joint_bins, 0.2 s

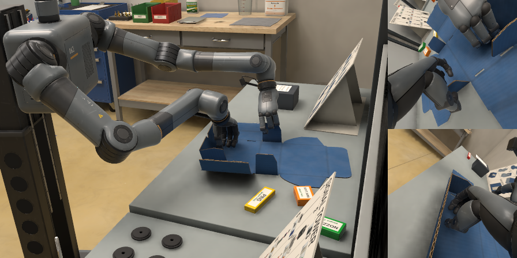R joints 42 19 -53 87 52 -60 -12, 548 94 819, 0 -1 -100, 33 94 0, 23, tips 17 28 123, 25 67 124, 6 66 124, -14 67 121. L joints 58 24 -33 47 74 -75 -84, 711 154 854, 24 11 -96, 10 99 14, 25, tips 17 -18 108, 27 -75 109, 6 -44 75, -13 -40 67. Torso joints 655. Base. Camera 617 -1232 1477, -12 91 -41, 99 10 -5

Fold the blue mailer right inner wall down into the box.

128 128 128 128 128 128 128 69 128 128 128 128 128 128 128 128 128 128 128 128 127 128 128 128 128 129 127 67 128 128 128 128 128 128 128 128 128 128 128 128 128 128 128 128
